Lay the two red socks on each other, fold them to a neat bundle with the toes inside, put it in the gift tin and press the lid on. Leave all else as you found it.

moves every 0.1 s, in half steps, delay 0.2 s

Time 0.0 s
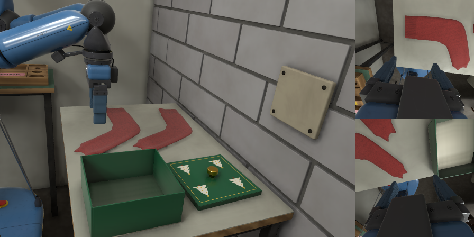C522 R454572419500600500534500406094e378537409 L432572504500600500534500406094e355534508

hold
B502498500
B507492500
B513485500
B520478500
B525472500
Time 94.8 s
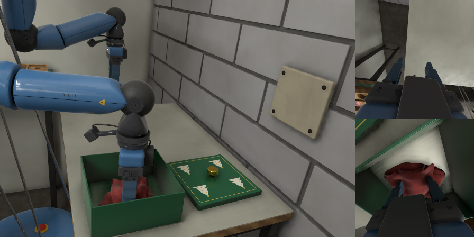C522 R481605384499600499510499401070e402536377 L443579526500600500534500406060e381538479

hold
R500502500500500500503
hold
R500504500
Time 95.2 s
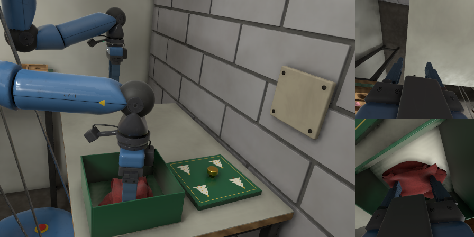C522 R481605384500600499510499401080e402536377 L443579526500600500534500406060e381538479

hold
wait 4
R500488500
R500474500501502498500
R500466500501502498497
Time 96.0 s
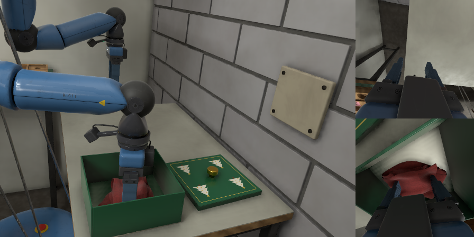C522 R481604384500600499510499401081e402536377 L443579526500600500534500406060e381538479

R500460500
R500460500502498501500
R498462499502496501504
R498462499500492500500
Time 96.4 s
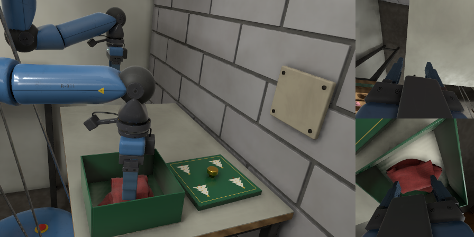C522 R481596384500600500510500401079e401536377 L443579526500600500534500406060e381538479

R499464497500488500495
R499468497500484500500
R499472497500480500494
R499476497500480500500
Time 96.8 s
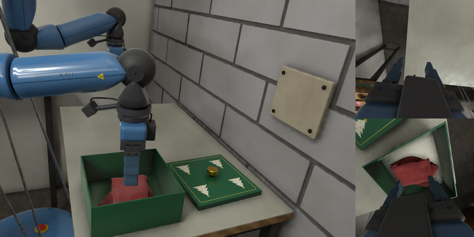C522 R481588383501600500519500402070e401536377 L443579526500600500534500406060e381538479

R499480497500480500496
R500486496500480500500
R497490497499484502500
R498494499500490500500
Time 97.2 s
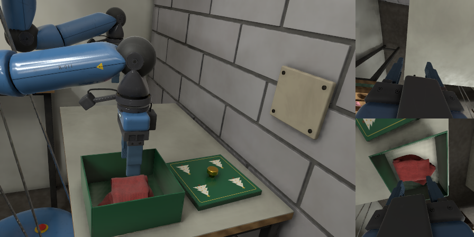C522 R480583383501600501534500406060e401536377 L443579526500600500534500406060e381538479

hold
hold
R512500507
R527500514
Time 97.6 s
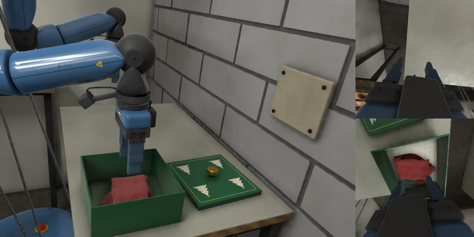C522 R480583383501600501538500408060e401536377 L443579526500600500534500406060e381538479

R537500521
R541500522499498502500
R544500525
R548500527500498500503
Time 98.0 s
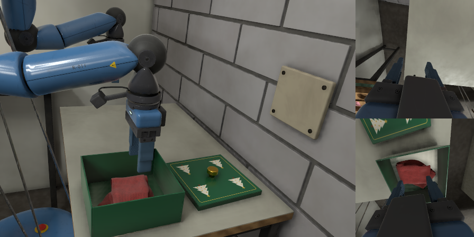C522 R488583387500600500539500408060e409537377 L443579526500600500534500406060e381538479

R551500528
R555498530
R556498532500498500500
R558500533500498500495
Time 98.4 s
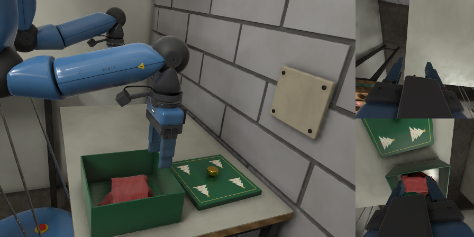C522 R499583393500600500539500408063e422538379 L443579526500600500534500406060e381538479

R560500534500498500500
R560502534500498500494
R562506534501498498504
R564514535501496498500
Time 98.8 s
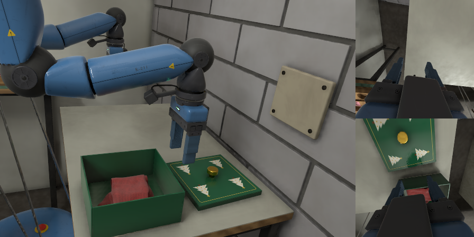C522 R512583400499600499541500409057e436536382 L443579526500600500534500406060e381538478

R559520535
R554524531500498500500
R546526526
R535528520501498498503
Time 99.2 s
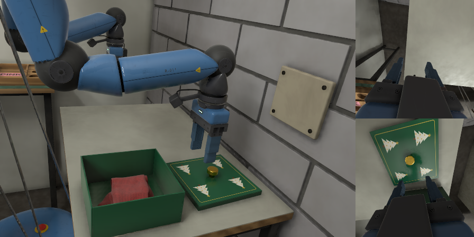C522 R525588408499600499543500410057e449533387 L443579526500600500534500406060e381538478

R525530514
R518532509500500500495
R512534507
R507534505
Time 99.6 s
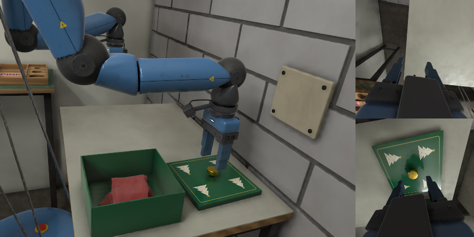C522 R532595411499600499543500410060e456530389 L443579526500600500534500406060e381538478

R504520501501500498506
hold
hold
hold
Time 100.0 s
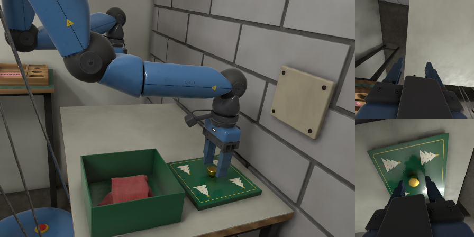C522 R533599412500600499543500410055e457529390 L443579526500600500534500406060e381538479

hold
hold
R499502502500500500495
R499506504
R498508506
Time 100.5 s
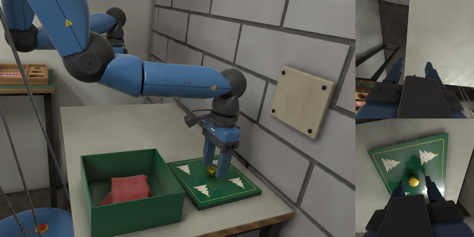C522 R533599412500600500543500410055e457529390 L443579526500600500534500406060e381538479

R498508506500498500490
R499510502500498500496
R498510499
R498510499
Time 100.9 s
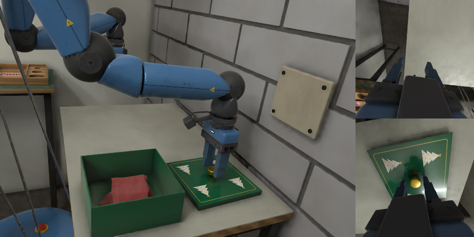C522 R532602413500600499544500410044e457529390 L443579526500600500534500406060e381538479

R500512500
R500510500
R500508500
R500506500
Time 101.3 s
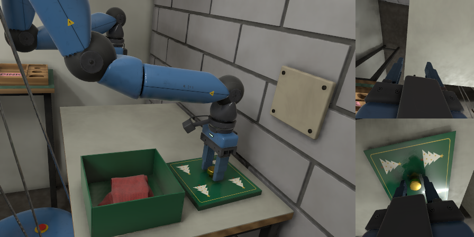C522 R532604413500600499544500410046e458529390 L443579526500600500534500406060e381538479

R500504500
R500504500500500500503
R500504500
R500500500
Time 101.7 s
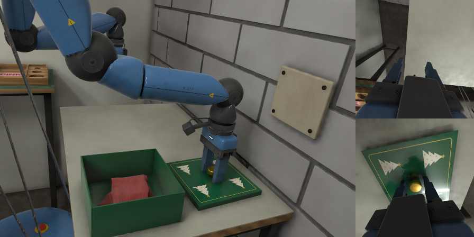C522 R532605413500600500544500410046e458529390 L443579526500600500534500406060e381538479

hold
R500500500500500500495
hold
hold
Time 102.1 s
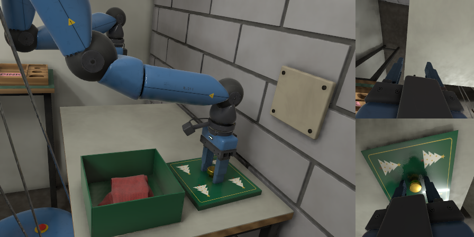C522 R532605413500600500544500410049e458529390 L443579526500600500534500406060e381538479

hold
R498500499500500500492
R499500497500500500484
hold
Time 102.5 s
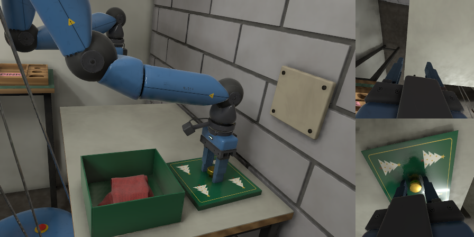C522 R532605413500600500544500410036e458529390 L443579526500600500534500406060e381538479

hold
R500500500500500500490
R500500500500500500490
R500500500500500500490
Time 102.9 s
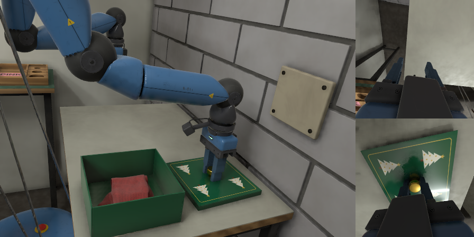C522 R532605413500600500544500410029e458529390 L443579526500600500534500406060e381538479

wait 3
R500488500
R500474500
R500466500
R498464499
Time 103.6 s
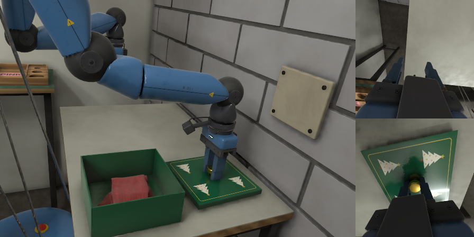C522 R532603413500600500544500410028e457529390 L443579526500600500534500406060e381538479

R496462499
R496462499
R496460499
R494458498
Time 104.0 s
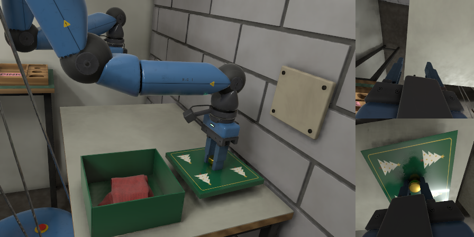C522 R532595412500600500544500410028e455530389 L443579526500600500534500406060e381538479

R488456493
R479454488
R472458483
R465468478
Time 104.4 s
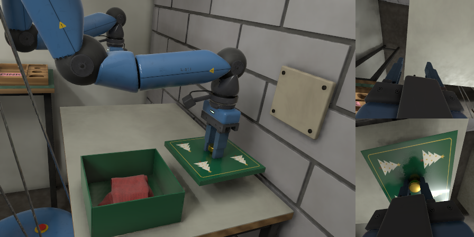C522 R529585411500600500544500410028e452531388 L443579526500600500534500406060e381538479

R462480477500502500500
R460490476
R456494475500502500500
R453494471499504502500
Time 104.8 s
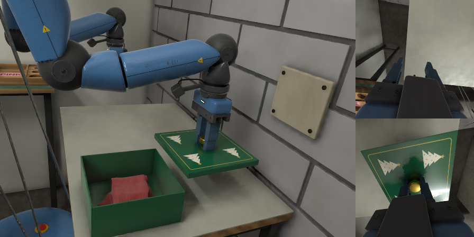C522 R521580406501600500543500410028e444534385 L443579526500600500534500406060e381538479

R449496470499504502500
R447496469500504500500
R447498469500504500500
R447498469500504500500
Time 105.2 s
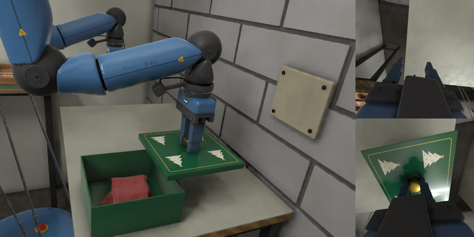C522 R510579400500600500541500409028e434537382 L443579526500600500534500406060e381538479

R449498472
R452498473
R454500474
R454502474
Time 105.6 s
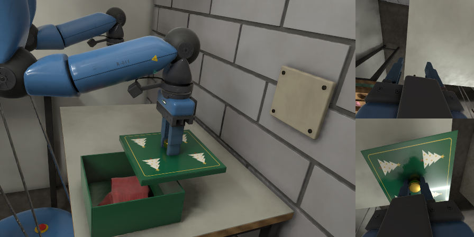C522 R499579393501600500539500408028e422538379 L443579526500600500534500406060e381538479

R456502475
R460504476
R463504479
R464504482
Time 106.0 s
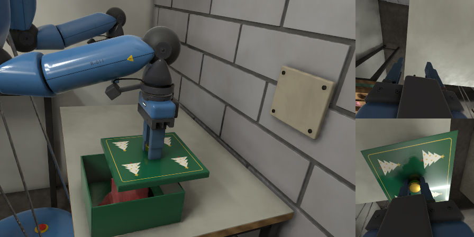C522 R489579388500600500539500408028e411537378 L443579526500600500534500406060e381538479

R470506484
R476508484
R479512488
R484516492
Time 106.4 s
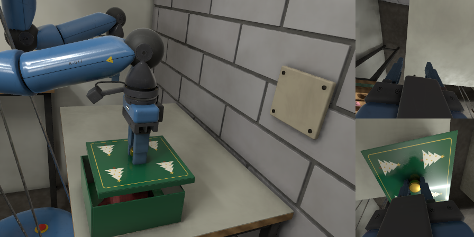C522 R482581384500600500539500408028e404536377 L443579526500600500534500406060e381538479

R491512496
hold
hold
R500498500
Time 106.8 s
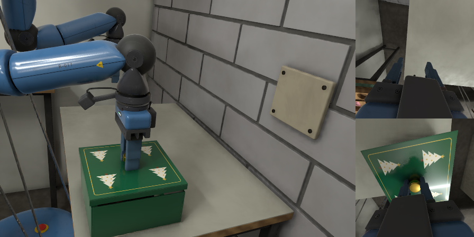C522 R480583383500600500539500408028e401536377 L443579526500600500534500406060e381538479

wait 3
R500502500499502502500
R500506500
R500508500
R500506500
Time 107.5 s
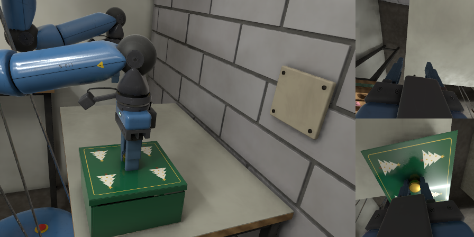C522 R480584383499600500538500408028e402536377 L443579526500600500534500406060e381538479

R500504500
R500504500
R500504500
R498506499
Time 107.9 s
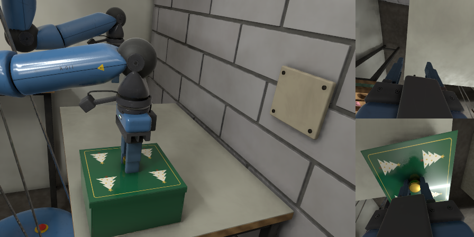C522 R480585383500600499538499408028e401536377 L443579526500600500534500406060e381538479

R499506497
R500500500500500500500
R500498500502500501500
hold
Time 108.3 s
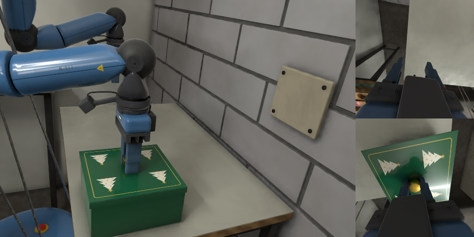C522 R480585383500600498538498408028e401536377 L443579526500600500534500406060e381538479

hold
hold
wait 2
R500504500502500501500
R500510500
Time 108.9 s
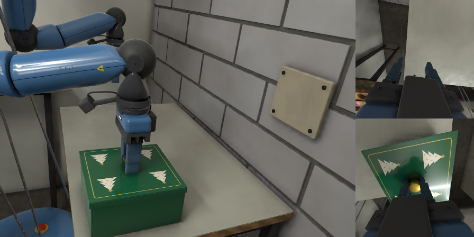C522 R480585383500600499539499408028e401536377 L443579526500600500534500406060e381538478

R500512500
R500512500
R498512499
R498514499
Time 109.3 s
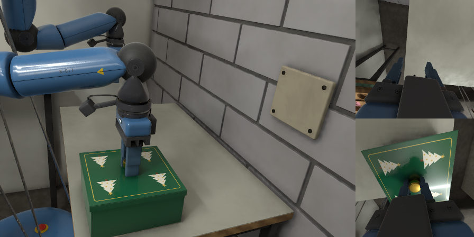C522 R480587383500600500539500408028e401536377 L443579526500600500534500406060e381538479

R498516499
R497516501
R497516501
R497518501
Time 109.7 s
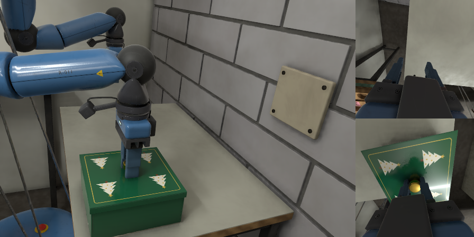C522 R480588383500600500539500408028e401536377 L443579526500600500534500406060e381538478

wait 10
R497520501
hold
hold
R497516501
R497514501
R497510501
R497508501
R497506501
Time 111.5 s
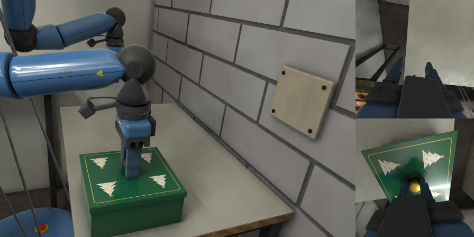C522 R480588383500600500539500408028e401536377 L443579526500600500534500406060e381538479

R497504501
R497502501
R497500501
hold
R500498500
R500498500
hold
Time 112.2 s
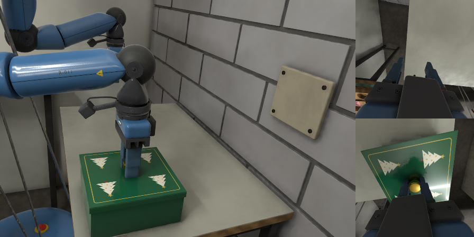C522 R480588383500600500539500408028e401536377 L443578526500600500534500406060e381538479

hold
hold
hold
R500500500 L500500500500500500534
R500502500
hold
R498504499500500500515
R498504499500500500512
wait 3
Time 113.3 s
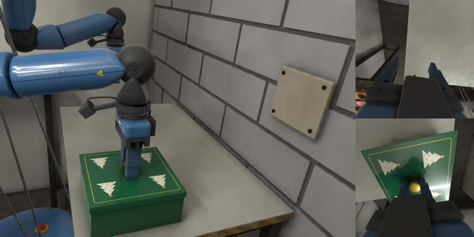C522 R480588383500600500539500408028e401536377 L443579526500600500534500406093e381538479

hold
hold
R500504500
R500502500500500500515
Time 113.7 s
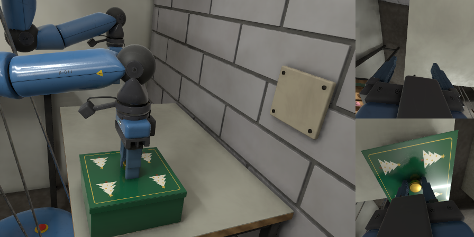C522 R480588383500600500539500408040e401536377 L443579526500600500534500406094e381538479

hold
R500498500500500500530
R500488500
R500476500500500500525
